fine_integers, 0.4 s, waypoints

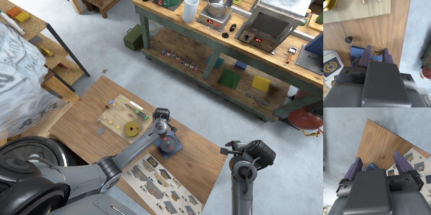R 401 -246 252, 0 0 -100, -86 -51 0, 94. L 419 138 79, 1 1 -100, 92 -39 0, 36. Base. Camera 210 27 965, 33 18 -93, 47 -88 0
40105,-24552,25204,-27342,15470,33,9400,41910,13771,7866,-26192,-17346,-144,3583,0,0,0

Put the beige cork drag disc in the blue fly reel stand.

40117,-24543,25209,-27342,15469,17,9400,34743,5421,10771,-28235,-13818,-14,45,-10,0,0
